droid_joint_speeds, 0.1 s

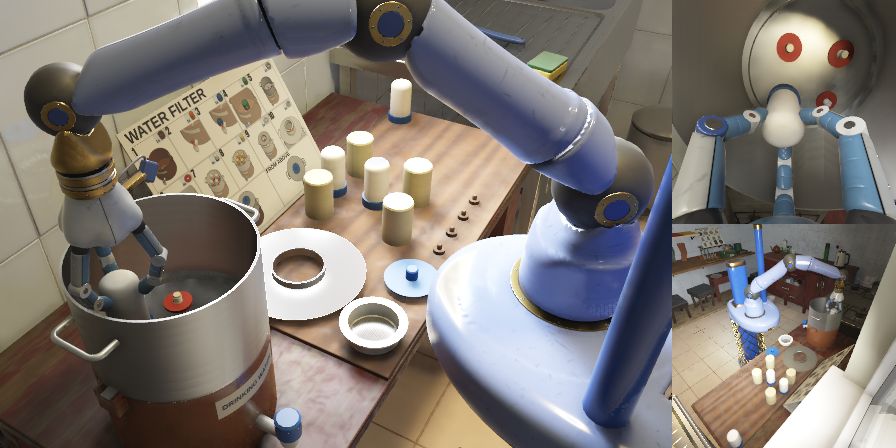R joints -43 45 8 64 -6 71 -117, 450 432 255, -1 0 -100, -98 21 1, 40, tips 0 -28 146, 23 14 146, -24 15 145. Torso joints 585. Base. Camera -144 671 805, 54 -57 -62, -73 -68 -1

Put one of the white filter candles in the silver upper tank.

[-0.01, -0.02, -0.02, 0.06, 0.01, -0.04, 0.10, 0.82, 0.000, 0.000, 0.000, 0.000, 0.000, 0.000, 0.000, 0.000, 0.000, 0.000, 0.000, 0.000, 0.00]
